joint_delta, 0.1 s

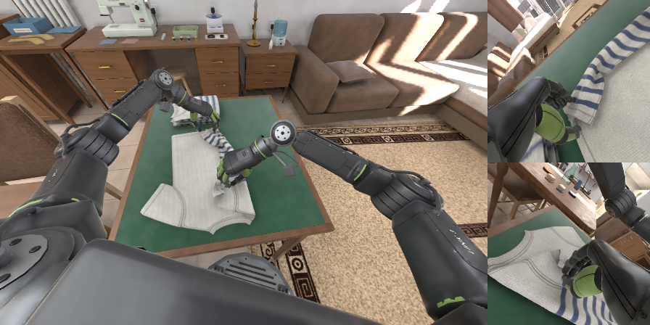R joints 66 14 -75 91 108 -64 -55, 345 137 792, -13 22 -97, -49 84 26, 0, tips 16 42 121, 21 56 124, 4 58 124, -13 62 122, -28 63 109. L joints 66 46 -55 61 103 -78 -64, 575 313 786, 2 -7 -100, -33 94 -7, 46, tips 15 -16 124, 21 -77 125, 4 -78 125, -12 -78 121, -28 -80 109. Torso joints 280. Base. Head 14 52. Camera 96 43 1244, 60 13 -79, 24 -97 2

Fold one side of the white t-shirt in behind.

R486500495493492505487513t500491503i500505501m500503501r500500500l500500500 L488495501490497510487501t500500500i500500500m500500500r500500500l500500500 B500500500
